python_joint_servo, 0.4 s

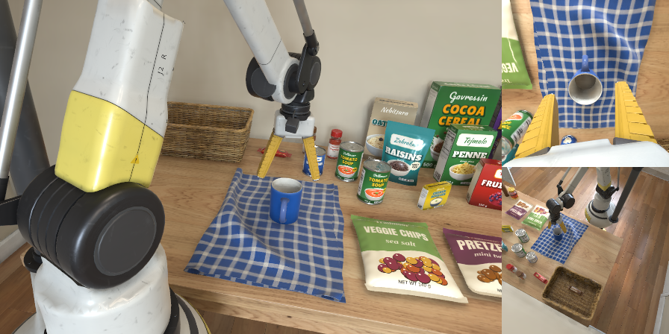R joints -21 24 134 0 90 -35, 494 181 880, 0 0 -100, -83 56 0, 108. Torso joints 41. Camera -12 -364 1284, 52 72 -46, 82 -56 5
arm.servo_j([-0.372, 0.419, 2.345, 0.000, 1.574, -0.606])
arm.gripper.move(0.108)
torso.move(0.041)

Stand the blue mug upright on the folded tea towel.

arm.servo_j([-0.373, 0.210, 2.151, 0.000, 1.571, -0.605])
arm.gripper.move(0.107)
